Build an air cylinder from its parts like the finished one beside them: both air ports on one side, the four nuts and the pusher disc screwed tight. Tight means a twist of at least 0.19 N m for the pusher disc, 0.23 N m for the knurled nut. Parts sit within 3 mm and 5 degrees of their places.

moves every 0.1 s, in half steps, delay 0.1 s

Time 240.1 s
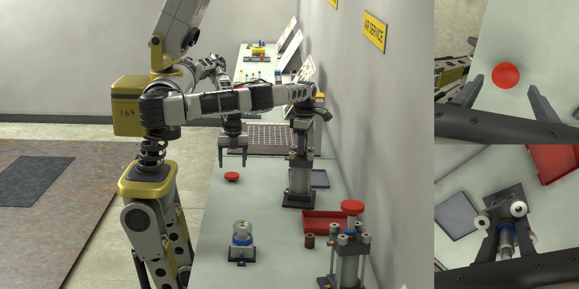C520 R570672696500600500465500406030e526608639 L511703740500600500600500508077e493619804

R500492500500500500508 L496526499
R500482500 L496540499500500500497
R498480501501508502500 L500548500500500500496
R498484501501538502500 L500540500
R498490499501566502500e498482501 L498522501
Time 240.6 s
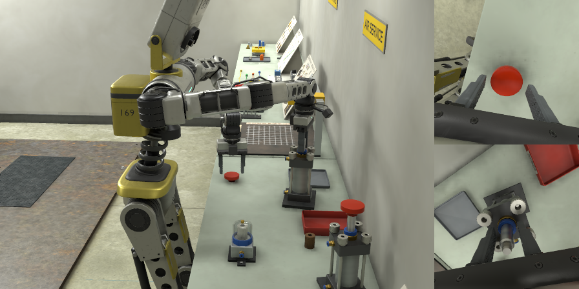C520 R570668696500600501460501409038e526605639 L511712740500600500600500508070e497623802

R498496499503574505500e499488496 L500510500500500500500
R498498501509568510500 L500504500500500500460
R499502502519554518500 L500502500500500500460
R499500502531538523500 L500500500500500500490
R499500502539530523500 L500500500500500500490
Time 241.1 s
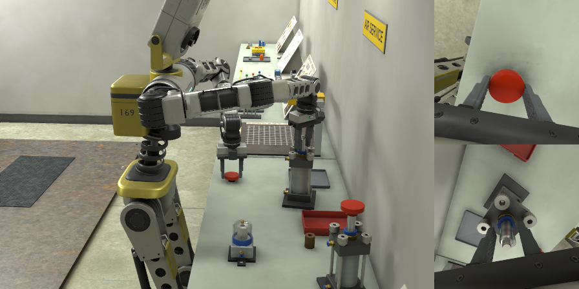C520 R569667697492599512415500447038e527606634 L510714740500600500600500508056e497623801

R499500504541528520500 L500498500500500500490
R499498504540526518500 L500486500
R500496506542526516500 L504470499500496500500
R499498504543526515500 L514448490500482500500e502480499
R499498504545526513500 L527428478500464500500
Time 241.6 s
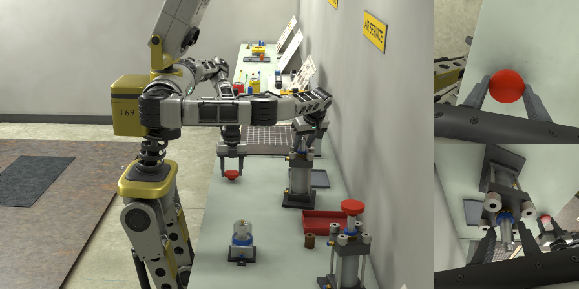C520 R569667698484584551404500470038e527616616 L511710740500600500599500511056e496621802

R501498504546524510500 L543420468500442500500
R501496504546520508500 L553422459501424502500
R501496502546512508500 L560428455501418502500
R501496502547504506500 L562434454500418500500
R501498502547500506500 L562436454499416498500e556476462
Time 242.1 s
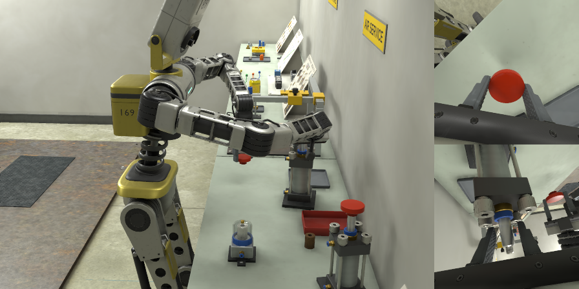C520 R569666699489553584401500487038e521633603 L524689730500600500574500567056e507617796

R501496502547500506500 L560436455499416498500
R499496502547500506500 L560436455500416500500
R499496502545500505500 L560438455500416500500
R500498500534500503500 L562436454500416500500
R500498500519500503500 L562436454500416500500
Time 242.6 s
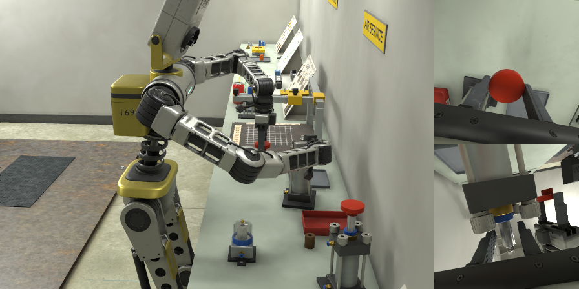C520 R569665699488514598401500487038e515649607 L541672717500600500505500600056e521610785

R500498500509500502500 L560436455500414500500
R500500500504500501462 L560436455499414498500e535462447
L560438455499416498500
L559442457500418500500
L557448458500418500500
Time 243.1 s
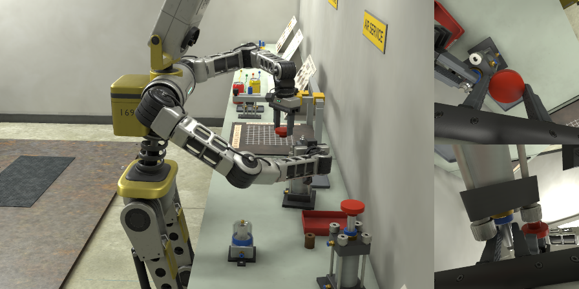C520 R569665699487506599401500487019e515651608 L557655705500600500432500573056e530602770

L552458461500418500500
L543476468500420500500
L535494476499428498500
L521508486499450498500
L509512494500474500500
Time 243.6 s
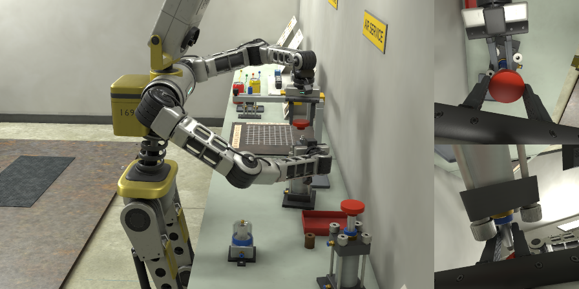C520 R569665699487506599401500487019e515651608 L569648696500600500401500510056e535598759

L502508499500490500500
hold
hold
L498500501500500500500
hold
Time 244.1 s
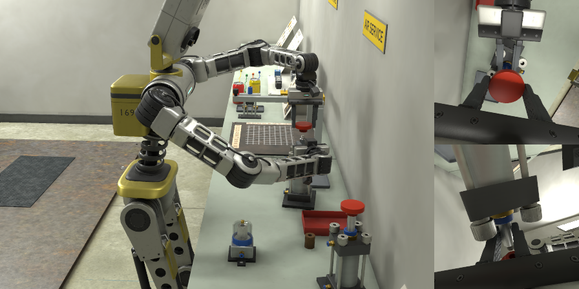C520 R569665699487506599401500487019e515651608 L569649696500600500400500503056e535599759

L500500500
hold
L500508500
L500516500
L500520500
L500516500
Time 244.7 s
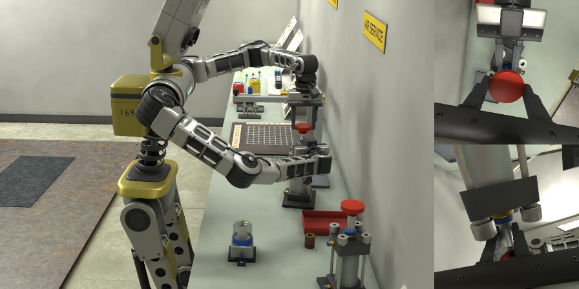C520 R569665699487506599401500487019e515651608 L569651696500600500400500503056e535600759

L501512502
L500508500500508500500
L500504500500546500500
L500504500500586500500
L500504500500606500500
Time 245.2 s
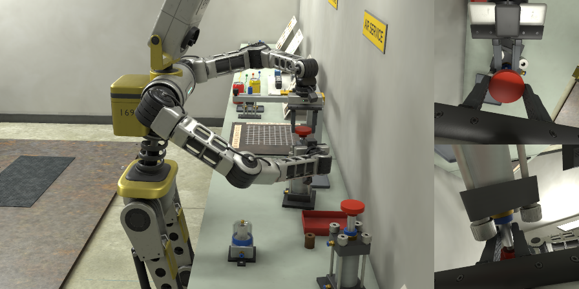C520 R569665699487507599401500487019e515651608 L569654696500600500403500526056e535602759

L500504500499610498500
L500504500499610498500
L500504500500610500500e500500500
L500504500500610500500
L500504500500610500500
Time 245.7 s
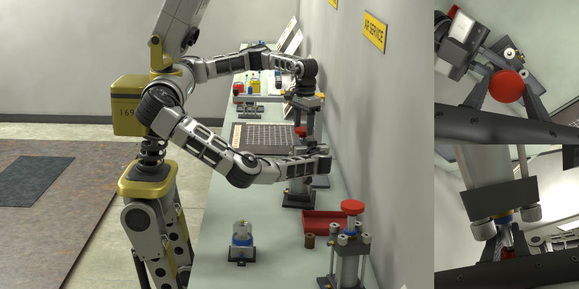C520 R569665699488507599401500487019e515651608 L569654696500600500470500596056e535602759

L500504500500612500500
L500504500500612500500
L500504500500610500500
L499504498500610500500
L499504498500610500500
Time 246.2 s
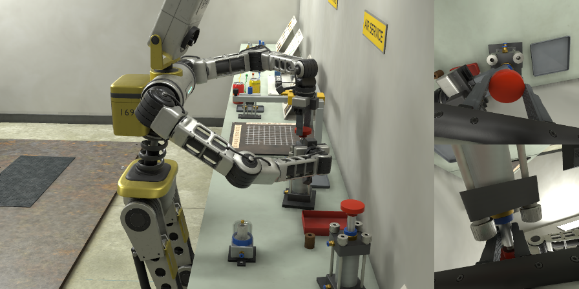C520 R569665699488506599401500488019e515651608 L569654696500600500566500575056e535604759

L499504498500612500500
L499504498500612500500
L500504500500610500500
R501500502498500501500 L500504500501610502500
L499504498501610502500e499500502
